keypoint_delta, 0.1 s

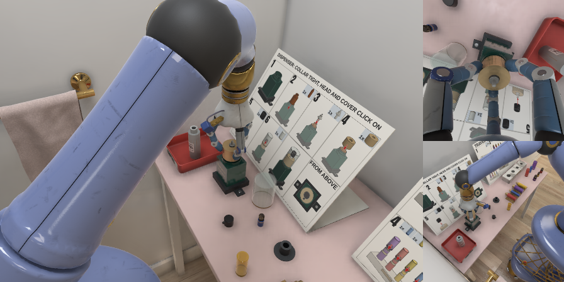R 49 518 593, 0 100 0, -28 0 96, 41, tips 0 -28 146, 26 14 146, -25 14 146. Base. Camera 641, 0 64 77, 100 1 0

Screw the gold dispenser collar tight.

R499500501475500513525500487t500525488i465483479m533481479 B500500500
